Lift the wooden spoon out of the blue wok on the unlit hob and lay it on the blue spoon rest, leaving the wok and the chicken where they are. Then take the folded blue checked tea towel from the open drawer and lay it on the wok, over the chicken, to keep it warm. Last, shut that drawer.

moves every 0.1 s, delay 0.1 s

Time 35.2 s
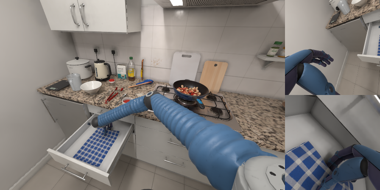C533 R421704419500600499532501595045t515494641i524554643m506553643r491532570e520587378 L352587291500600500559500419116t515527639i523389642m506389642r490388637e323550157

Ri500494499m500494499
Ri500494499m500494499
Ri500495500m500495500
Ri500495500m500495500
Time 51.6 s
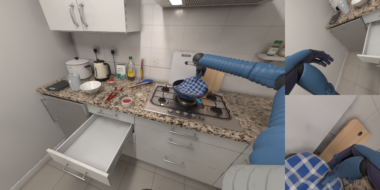C533 R627596475508599507578490562005t513517646i522537640m506538640r491536558e653541342 L351587291500600500559500419116t515527639i523389642m506389642r490388637e322550156

hold
hold
R500497498
hold
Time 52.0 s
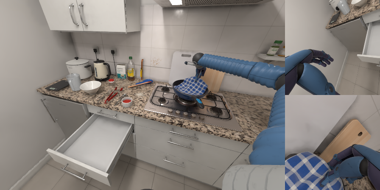C533 R626596476508599507578490562005t513517646i522537640m506538640r491536558e653541342 L351587291500600500559500419116t515527639i523389642m506389642r490388637e322550156

hold
hold
hold
hold
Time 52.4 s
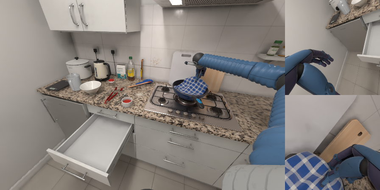C533 R626596475508599507578490562005t513517646i522537640m506538640r491536558e653541342 L351587291500600500559500419116t515527639i523389642m506389642r490388637e322550156

hold
hold
hold
hold
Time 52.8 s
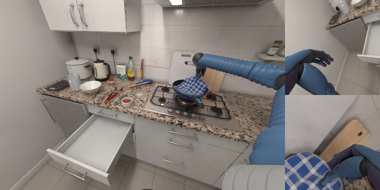C533 R626596475508599507578490562005t513517646i522537640m506538640r491536558e653541342 L351587291500600500559500419116t515527639i523389642m506389642r490388637e322550156

hold
hold
hold
hold
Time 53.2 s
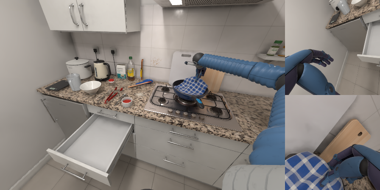C533 R626596475508599507578490562005t513517646i522537640m506538640r491536558e653541342 L351587291500600500559500419116t515527639i523389642m506389642r490388637e322550156

hold
hold
hold
hold
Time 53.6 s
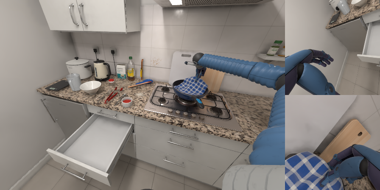C533 R626596475508599507578490562005t513517646i522537640m506538640r491536558e653541342 L351587291500600500559500419116t515527639i523389642m506389642r490388637e322550156

hold
hold
hold
Rt503535498i495488493m498487492 Lt500498501i500503500m500502500r500502500
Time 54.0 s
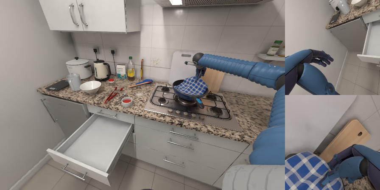C533 R626596475508599507578490562005t513517646i522537640m506538640r491536558e653541342 L351587291500600500559500419116t515527639i523389642m506389642r490388637e322550156

Rt502521500i500503499m499502498r500498504 Lt500495502i500506500m500506500r500506500
Rt502500500i504524503m500520501r500496508 Lt500492502i500509500m500509500r500509500
Rt501488498i501531502m500532502r500498507 Lt500490502i500510500m500510500r500510500
Rt501481497i500527500m500529501r500498508 Lt500490502i500510500m500510500r500510500
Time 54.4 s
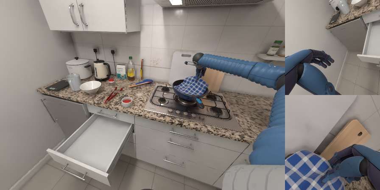C533 R626596475508599507578490562026t515518646i525559643m506558641r491533565e653541342 L351587291500600500559500419104t515518641i523399642m506399642r490398637e322550156

Rt500488498i498519499m500520501r500499506 Lt499493502i500510500m500511500r500510500
Ri500509500 Lt500490500i500510500m500511500r500511500
Rm500503501 Lt500493499i500510500m500511500r500511500
Lt500495499i500510500m500510500r500511500
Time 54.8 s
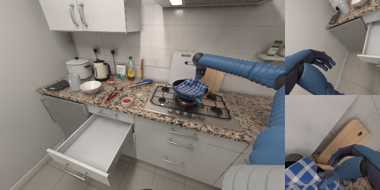C533 R626596475508599507578490562056t515506644i524577642m506577642r491532570e653541342 L351587291500600500559500419082t515507643i523411642m506411642r490410637e322550156

Lt500496500i500511500m500510500r500510500
Lt500492499i500511500m500510500r500510500
Lt500491499i500511500m500511500r500510500
Lt500493501i500510500m500511500r500511500
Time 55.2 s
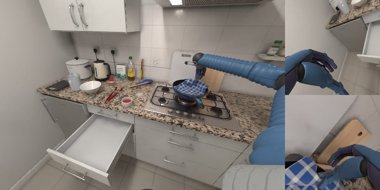C533 R626596475508599507578490562056t515506644i524577642m506577642r491532571e653541342 L351587291500600500559500419062t515502643i523425642m506424642r490424637e322550156

Lt500493501i500510500m500511500r500511500
Lt500491501i500510500m500511500r500511500
Lt500490501i500510500m500506500r500507500
Lt500489501i500505500m500505500r500505500
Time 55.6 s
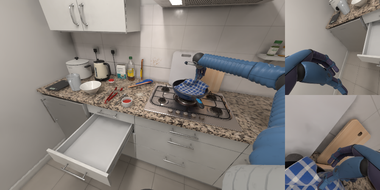C533 R626596475508599507578490562056t515506644i524577642m506577642r491532571e653541342 L351587291500600500559500419035t515490644i523440642m506440642r490439637e322550156

Lt500489500i500504500m500504500r500504500
Lt500488500
Lt500499500
Lt500489500i499507497m500504498
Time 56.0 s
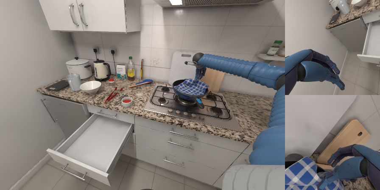C533 R626596475508599507578490562056t515506644i524577642m506577642r491532571e653541342 L351587291500600500559500419019t515478644i523444642m506443642r490443637e322550156

Lt500498500i500499500m501500500
Lt500496500i500498501m500499501
Lm500498501
hold
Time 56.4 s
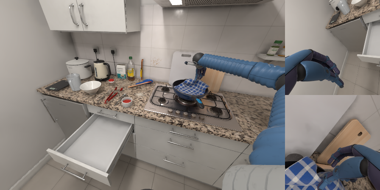C533 R626596475508599507578490562056t515506644i524577642m506577642r491532571e653541342 L351587291500600500559500419015t515474645i523444642m506444642r490443637e322550156

hold
hold
hold
L500500499
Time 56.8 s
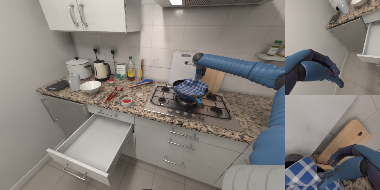C533 R626596475508599507578490562056t515506644i524577642m506577642r491532571e653541342 L351587291500600500559500419015t515474645i523444643m506444642r490443637e322550156

L501503499502501500500
L504507501504503500500
L507514502507505501500
L510520504510507502500
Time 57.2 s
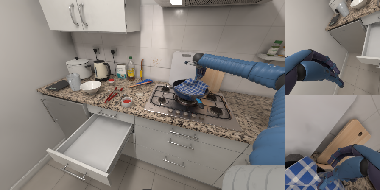C533 R626596475508599507578490562056t515506644i524577642m506577642r491532571e653541342 L352589292500600504557503418015t515474645i523444643m506444642r490443637e322551154

R499495499 L512526506513510502500
R499491499 L514530507514511502500
R499485498 L515532507515512502500
R500479498 L515532507515512502500
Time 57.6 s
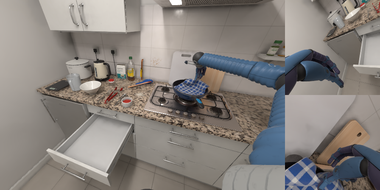C533 R626594476508599507578490562056t515506644i524577642m506577642r491532571e653541342 L357601296498598522544520413015t515474645i523444643m506444642r490443637e325553148

R500472499e497492503 L516533508516512502500
R499468498e497489502 L515533508516512501500
R497465497 L514533507515512501500
R494467494 L513532507514511502500
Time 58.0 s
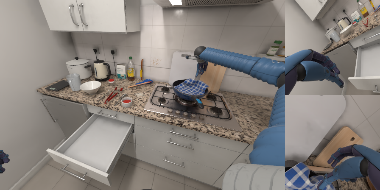C533 R626581475508599507578490562056t515506644i524577642m506577642r491532571e652537342 L365616302501589545526543414015t515474645i523444643m506444642r490443637e327555144

R490471491 L513528507513510502500
R486475488501499500500 L512525506512510501500
R483478486 L510524505511509501500
R480480482501499500500 L510523505510509501500
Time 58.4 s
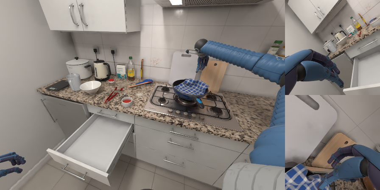C533 R622572472508599508577489563056t515506644i524577642m506577642r491532571e653537341 L370626305506581558514557419015t515474645i523444643m506444642r490443637e325557147

R477482479501499500500 L509523505510508502500
R474482477501498500500 L510523506511509502500
R470480476502498501500e502496497 L511525507512509502500
R467479473502498501500e501495498 L512527508513510502500
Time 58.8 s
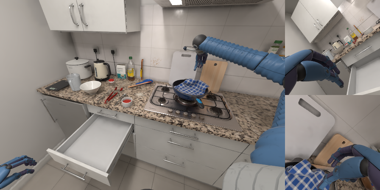C533 R610564462507599511576488564056t515506644i524577642m506577642r491532571e655537339 L375637309512571570501570429015t515474645i523444643m506444642r490443637e321561158

R465477471502498501500e501496498 L513530509514511502500
R464478469501498501500e500496499 L513531509514512502500
R467479472501498501500e498494501 L513529509513511501500
R472482476501498500500 L511524507511509501500
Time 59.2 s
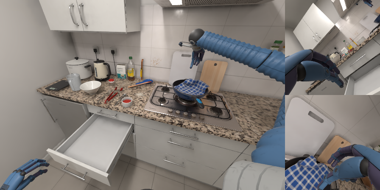C533 R597556452506599514574486566056t515506644i524577642m506577642r491532571e656535338 L380648313521558579490581443015t515474645i523444643m506444642r490443637e318566169

R480486482 L508517505508507501500e496512529
R487491488 L505510503505504501500e498508521
R494495494 L503504501e499504511
R498497497500499501500
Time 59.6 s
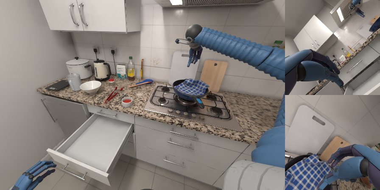C533 R589552446506599515573486567056t515506644i524577642m506577642r491532571e655534338 L384655316528550582485587453015t515474645i523444643m506444642r490443637e317572181

hold
R501498499500500500500
R500498499 L500500500
L500504501
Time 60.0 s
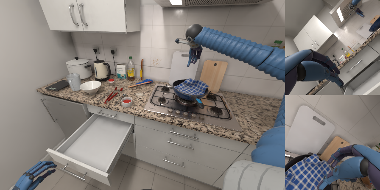C533 R589552446505599514573486567056t515506644i524577642m506577642r491532571e655534338 L384655316527550582485587452015t515474645i523444643m506444642r490443637e317572181

L501510502
L502520504
L502529506
L503538508
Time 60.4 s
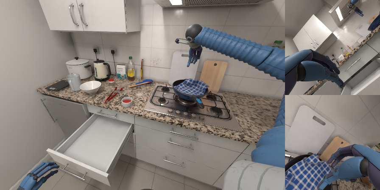C533 R589552446505599514573486567056t515506644i524577642m506577642r491532571e655534338 L385662318527550582485587452015t515474645i523444643m506444642r490443637e316575185

L503543509e503525536
L504543510
L505538512
L506529515
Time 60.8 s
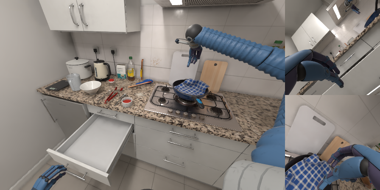C533 R589552446506599514573486567056t515506644i524577642m506577642r491532571e655534338 L386680322528550582485587453015t515474645i523444643m506444642r490443637e318585198

L506519519
L507510522
L509503526
L511499531e505508529
